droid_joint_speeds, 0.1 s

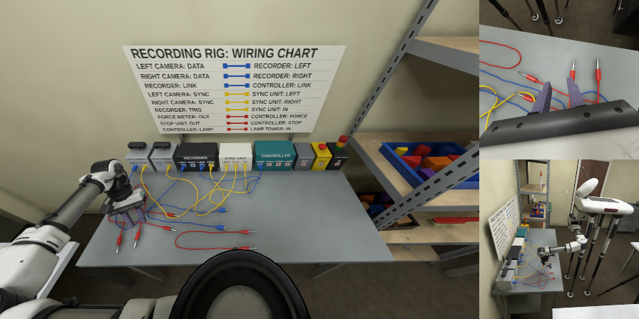R joints -97 88 99 93 -96 -103 159, 501 382 82, -37 -17 -91, -41 91 0, 30. Torso joints 681. Base. Head 0 46. Camera 251 0 674, 70 0 -72, 0 -100 0

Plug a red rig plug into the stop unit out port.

[-0.06, -0.01, 0.12, -0.07, 0.21, 0.08, 0.53, 0.73, 0.005, 0.000, 0.000, 0.00, 0.00, 0.00]
